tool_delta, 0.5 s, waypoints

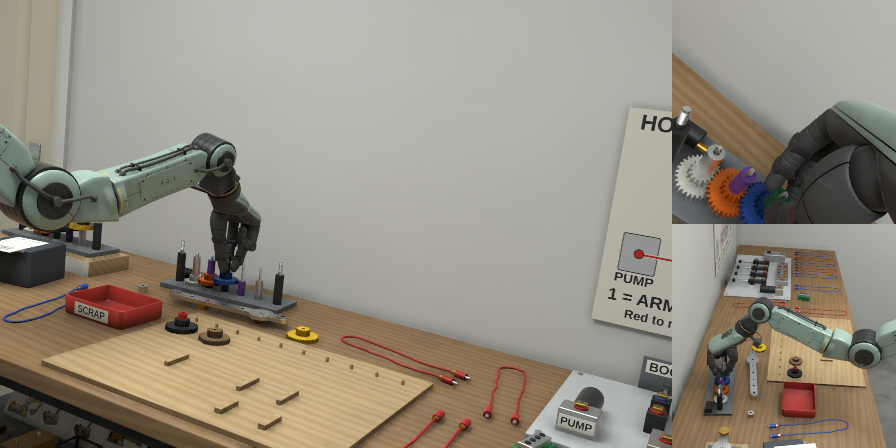R -183 364 1529, 0 100 0, 40 0 92, 5, tips 20 44 148, 31 71 150, 8 65 150, -13 51 67. Base. Camera 439, 2 17 99, 99 -12 0

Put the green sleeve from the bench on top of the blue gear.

R501500500500500500515t500492500i499509500m500512499r500499504 B500500500
